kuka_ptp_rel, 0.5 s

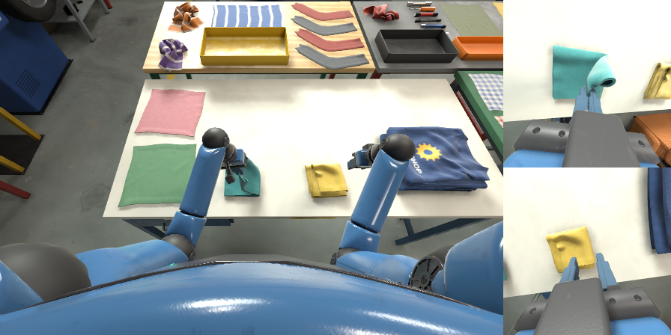R joints 25 5 113 8 -101 -23, 479 -368 962, 31 0 -95, 1 -100 0, 36. L joints -16 9 97 13 -98 18, 489 45 904, 7 -26 -96, -3 -97 26, 5. Torso joints 755. Base. Head 0 62. Camera 95 0 1662, 47 0 -88, 0 -100 0

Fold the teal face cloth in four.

R: GRIP(35.6)
L: PTP_REL {A1 9.40, A2 -2.49, A3 -6.23, A4 7.72, A5 7.04, A6 -10.56}
L: GRIP(0.0)
